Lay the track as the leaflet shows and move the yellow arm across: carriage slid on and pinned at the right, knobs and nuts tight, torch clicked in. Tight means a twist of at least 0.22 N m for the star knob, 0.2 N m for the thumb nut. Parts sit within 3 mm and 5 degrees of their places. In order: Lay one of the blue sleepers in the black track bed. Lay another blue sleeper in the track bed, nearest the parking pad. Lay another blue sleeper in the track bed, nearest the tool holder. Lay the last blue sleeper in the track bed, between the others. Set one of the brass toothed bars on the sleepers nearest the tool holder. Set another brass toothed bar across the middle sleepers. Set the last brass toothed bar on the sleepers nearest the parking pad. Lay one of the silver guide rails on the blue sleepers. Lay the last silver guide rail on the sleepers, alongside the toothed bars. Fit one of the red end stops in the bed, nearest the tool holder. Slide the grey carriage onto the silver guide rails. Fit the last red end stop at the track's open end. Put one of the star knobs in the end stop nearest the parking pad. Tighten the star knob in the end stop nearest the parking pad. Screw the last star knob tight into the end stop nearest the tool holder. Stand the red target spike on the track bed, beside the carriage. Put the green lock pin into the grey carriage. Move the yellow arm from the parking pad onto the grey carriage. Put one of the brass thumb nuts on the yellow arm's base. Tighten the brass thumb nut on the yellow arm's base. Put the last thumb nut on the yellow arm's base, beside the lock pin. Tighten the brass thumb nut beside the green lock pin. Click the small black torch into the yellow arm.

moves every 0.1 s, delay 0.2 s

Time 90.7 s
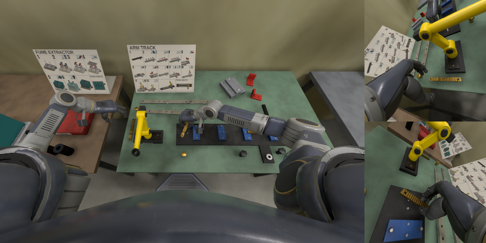C562 R510671333500600500408500539011t515531624i523558625m506558625r490544556l478542550e599600287 L414655335500600500413500450062t515492624i524415625m507415625r490460566l479461559e385597249 E500562

R541490498499519499500
R541490499499519499500
R541489499500519500500
R541489499500519500500
R541490499500519500500
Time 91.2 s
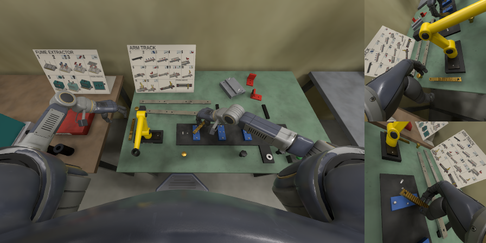C562 R532666333500600500428500570011t515531624i523558625m506558625r490544556l478542550e611601266 L414655336500600500413500450062t515492624i524415625m507415625r490460566l479461559e385597249 E500562

R541491498500519500500
R541493496500519500500
R540497494500519499500
R539501491499518499500
R538505489500519500500e495502469
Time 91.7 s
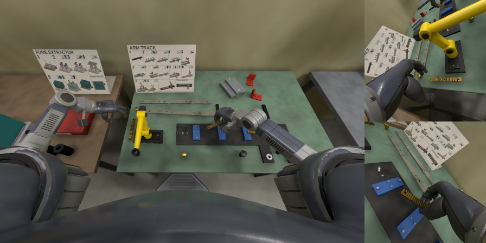C562 R555661332499600501458499591011t515531624i523558625m506558625r490544556l478542550e614602246 L414655336500600500413500450062t515492624i524415625m507415625r490460566l479461559e385597249 E500562

R537509487500519500500e496499472
R532513487500516500500e501493481
R525516489500512500500e505490490
R514516494500507500500e506492500
R505515498e506494507
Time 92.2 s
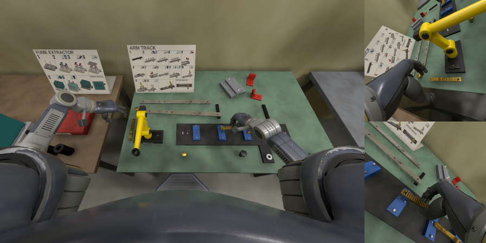C562 R575666327499600501492499600011t515531624i523558625m506558625r490544556l478542550e613602230 L414655336500600500413500450062t515492624i524415625m507415625r490460566l479461559e385597250 E500562

R500509499e503497506
Re501499503
R500500499
hold
hold
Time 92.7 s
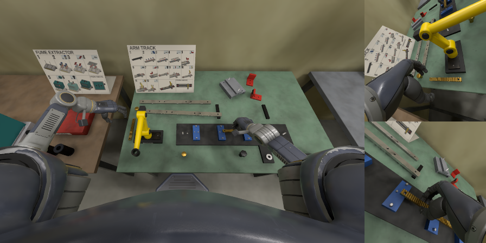C562 R579672325499600501498499600011t515531624i523558625m506558625r490544556l478542550e615599231 L414655336500600500413500450062t515492624i524415625m507415625r490460566l479461559e385597249 E500562

hold
R500501499
R500502499
R500503499
R500504499500500499500
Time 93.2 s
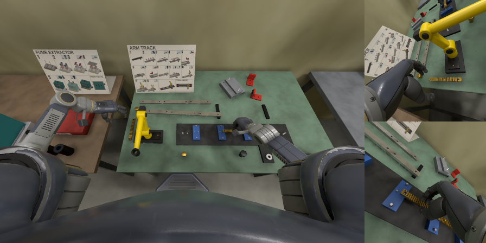C562 R579673325499600501498499600011t515531624i523558625m506558625r490544556l478542550e615599231 L414655336500600500413500450062t515492624i524415625m507415625r490460566l479461559e385597249 E500562

R500506499
R500507499
R500504499
R500501499
hold
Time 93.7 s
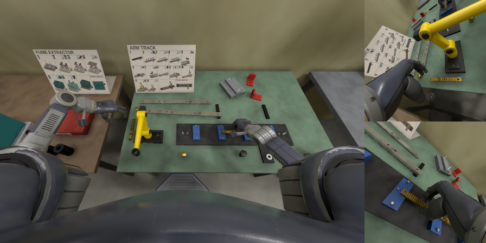C562 R579676325500600500498500600011t515531624i523558625m506558625r490544556l478542550e613601231 L414655336500600500413500450062t515492624i524415625m507415625r490460566l479461559e385597249 E500562

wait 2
Rt500514496i499494498
R500500499t500510497i499495499m500495498 Lt500496500i500504500m500504500
Rt500503499i500498499m500498499 Lt500488500i500512500m500512500
Rt500499500i500501500m500501500 Lt500488500i500512500
Rt500498500i500502500m500502500 Lt500498500i500501500m500501500
Rt500497500i500503500m500504500 Lt500491499i499504499m500504499r500500498l500499499
Rt500496500i500504500m500504500 Lt500501500i500501500m500501500r500499500l500499500
